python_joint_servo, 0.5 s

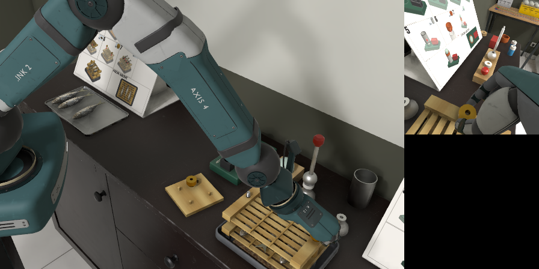R joints 16 39 107 -5 46, 653 -138 963, 29 37 -88, 61 -78 -13, 12, tips 16 28 124, 15 66 125, 6 45 63. Torso joints 708. Base. Camera 343 -625 1597, 12 79 -60, 99 -15 1
arm.servo_j([0.286, 0.688, 1.866, -0.084, 0.809])
arm.gripper.move(0.012)
arm.move_thumb(0.016, 0.028, 0.124)
arm.move_index(0.015, 0.066, 0.125)
arm.move_middle(0.006, 0.045, 0.063)
torso.move(0.708)
base.move(0.000, 0.000, 0.000)

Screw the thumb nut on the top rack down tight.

arm.servo_j([0.290, 0.703, 1.999, -0.400, 1.090])
arm.gripper.move(0.000)
arm.move_thumb(0.018, 0.041, 0.121)
arm.move_index(0.017, 0.050, 0.121)
arm.move_middle(0.006, 0.044, 0.064)
